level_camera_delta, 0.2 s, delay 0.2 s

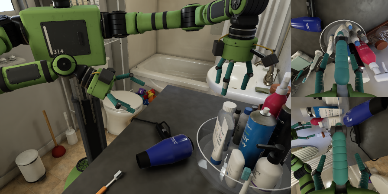R -33 309 487, 86 50 -3, -45 75 -48, 102. L 247 261 489, 0 100 0, 59 0 81, 74. Camera 515, -1 52 86, 100 1 0

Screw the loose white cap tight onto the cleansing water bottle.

R500500500 L437466547501500500525
